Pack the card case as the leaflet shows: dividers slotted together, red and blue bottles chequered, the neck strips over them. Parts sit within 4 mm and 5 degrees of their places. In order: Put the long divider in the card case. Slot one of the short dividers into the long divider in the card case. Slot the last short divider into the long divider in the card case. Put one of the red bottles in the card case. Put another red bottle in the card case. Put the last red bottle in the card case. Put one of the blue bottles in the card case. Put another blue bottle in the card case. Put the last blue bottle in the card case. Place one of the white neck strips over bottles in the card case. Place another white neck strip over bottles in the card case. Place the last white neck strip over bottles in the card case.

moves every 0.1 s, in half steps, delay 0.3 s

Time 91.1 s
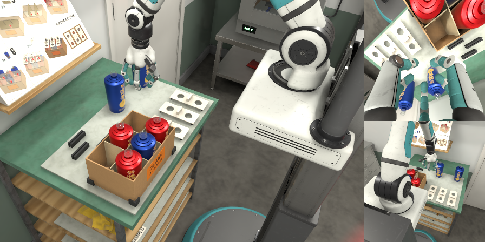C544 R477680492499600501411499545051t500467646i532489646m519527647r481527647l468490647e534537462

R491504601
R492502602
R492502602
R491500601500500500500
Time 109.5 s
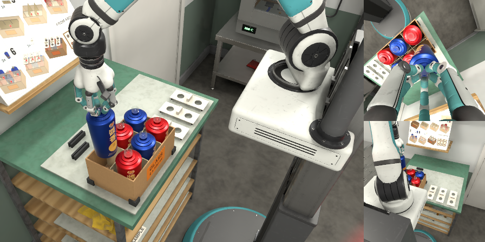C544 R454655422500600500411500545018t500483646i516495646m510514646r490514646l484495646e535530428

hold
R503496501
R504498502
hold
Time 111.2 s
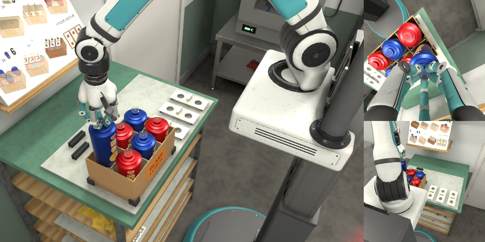C544 R454673422499600500411499545018t500483646i516495646m510514646r490514646l484495646e527537428

R504546502
R504532502
R503518501i463513466m477467466r524469469
hold
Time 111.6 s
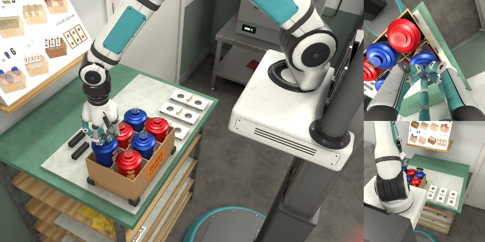C544 R454688422499600500411499545018t500483646i516495646m510514646r490514646l484495646e519546427

hold
hold
hold
R503500501t500514492i478508485m487481486r514482487l521507486
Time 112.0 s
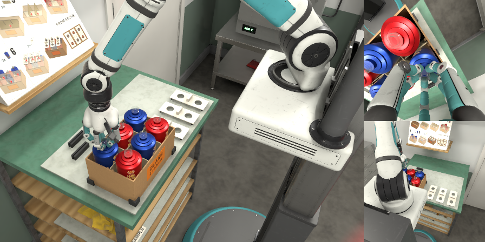C544 R454691422499600500411499545018t500483646i516495646m510514646r490514646l484495646e518547427

Rt500499500i499500500m500499500r500499500l501500500
R503498501i501500500m500501500r500501500l499500500
hold
Rt500500499i500500499m500500499r500500499l500500499
Rt500499499i500500499m500500499r500500499l500500499
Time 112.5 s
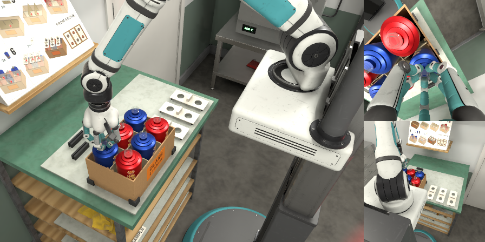C544 R454691422499600500411499545021t500481646i518494647m511515647r489515647l483494646e518548427

Rt500495499i504499499m503503499r497503499l496499499
R504496502t500490501i509497500m506508500r494508500l491497500
R504480502t500488501i512496500m508510500r492511500l488496500
R504462502t500488501i512496501m507510501r493510501l488496501
R506444505m505507500r495507500
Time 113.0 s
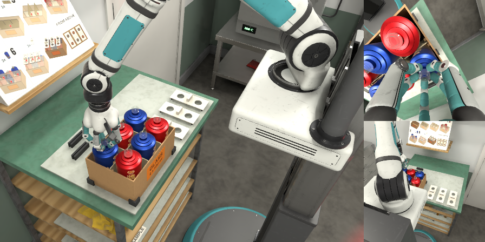C544 R454691422499600500411499545031t500476645i522493646m514519646r487519646l478493645e518548427

R513434513
R532450539t500499500
R551474564
R560494577
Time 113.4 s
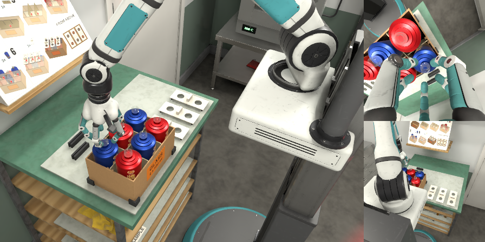C544 R455680424498600500411498545055t500464646i533489647m521528646r479528646l467490646e523540428

R563504581
R564508580
R564508580
R564508580
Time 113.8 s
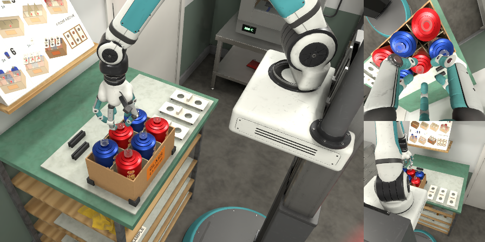C544 R467678439498600500411499545056t500464646i534489647m521529646r479529646l467489646e530534436

R565510581501500497500
R563512581
R561516579
R559530576
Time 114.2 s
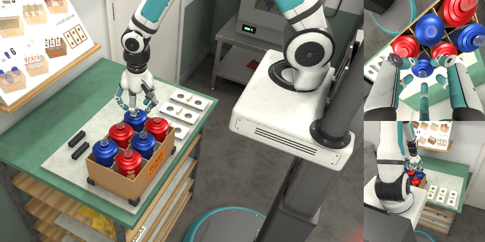C544 R481680457499600500411499545056t500464646i534489647m521529646r479529646l467489646e535532445

R556548568
R547564558
R537578547
R530586537
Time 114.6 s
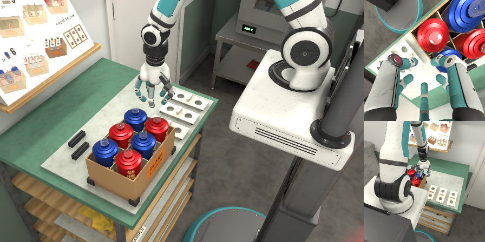C544 R493688474499600499411500545056t500464646i534489647m521529646r479529646l466489646e535534456

R525590529
R520584522
R518576519
R516560516
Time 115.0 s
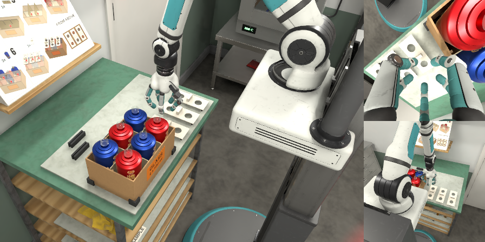C544 R500707483500600500411500545056t500464646i534489647m521529646r479529646l467489646e527547468

R512544511
R506522505
R504506502
hold
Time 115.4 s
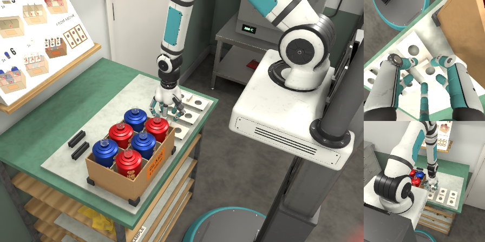C544 R502721487500600500411500545056t500464646i534489647m521529646r479529646l467489646e522559474

hold
R502512499t500501500i498500500m499499500r500499500l501500500
R502526499
R503530498t500505499i493502498m496494498r504494498l507502498
R503528501t500501500i499501500m500499500r500500501l501500500
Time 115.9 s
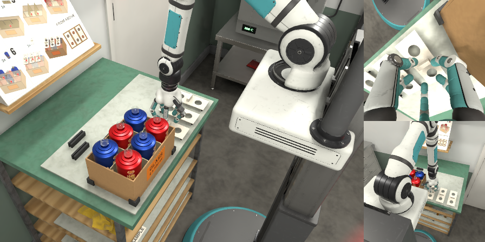C544 R503722487500600500411500545056t500464646i534489647m521529646r479529646l467489646e522561475

R503522501500500500500i499500500m500499500r500500501l501500500
R503514501t500506499i493503498m496494498r504494498l507502498
Rt500501500i501500500m500500501r501499500l499500500
Rl498499501
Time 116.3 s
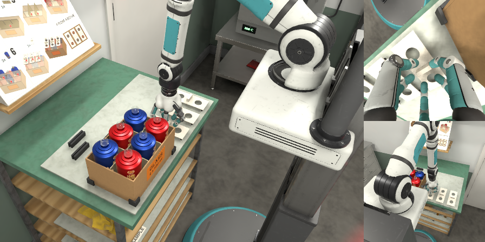C544 R503729487500600500411500545050t500467646i530490646m519526646r480527646l470490646e519567476

Rt500497501i505498502l496498502
Ri502499501l498499501
Rt500505502i504498501m497497501r503497501l496499501
Ri504499500m497497501l496499500
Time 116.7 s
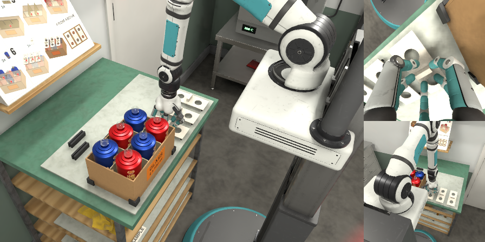C544 R503730487500600500411500545047t500468646i530491646m519526646r481525646l470490646e519567477

Rt500505502i503499500
Rt500506501m498497501r502496501
Rt500507500m498497501r502496501
Rt500509499m498497501
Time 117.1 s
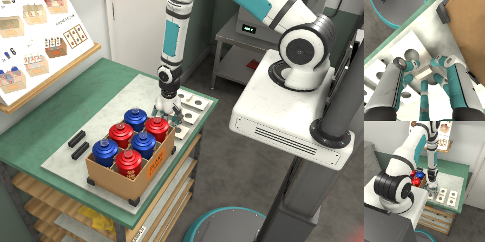C544 R503730487500600500411500545041t500472648i534489647m517524648r484523647l466489647e519567477

Rt500509498m498497500r503497500
Rm498497500r503497500
Rm497496500r503497500
Rm497496500r503496500
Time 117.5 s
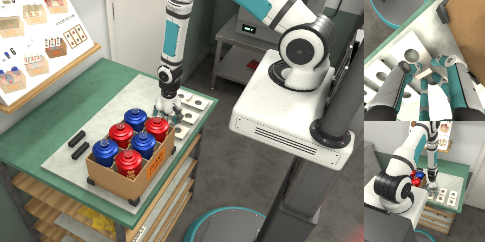C544 R503730487500600500411500545029t500482648i535489647m515521649r486519648l465489647e519567477

Rm497495499r503495499
Rm496494498r504495499
Rm496494498r504494498
Rm497497500r502497500
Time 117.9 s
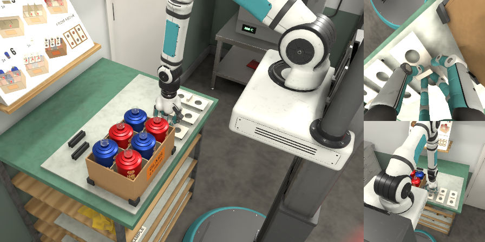C544 R503730487500600500411500545020t500485647i535489647m512516649r489515648l465489647e519567477

Rm496494497r504494497
Rt500501499m495493496r505492495
Rt500502498m495492495
Rt500504498m495493495r505493495
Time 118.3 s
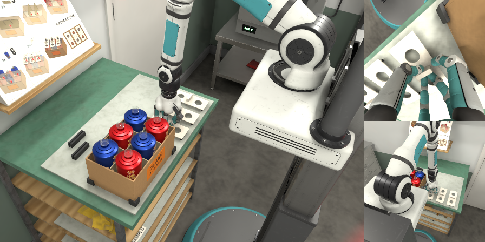C544 R503730487500600500411500545012t500485647i535489647m508511648r492511647l465489647e519567477

Rt500506497m494493495r506493495
Rt500508497
Rt500510497
hold
hold
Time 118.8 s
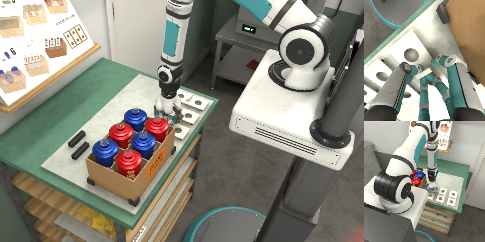C544 R503730487500600500411500545008t500484647i535489647m506508646r493508645l465489647e519567477

hold
R501484497
R499466496
R498446494
R497432492
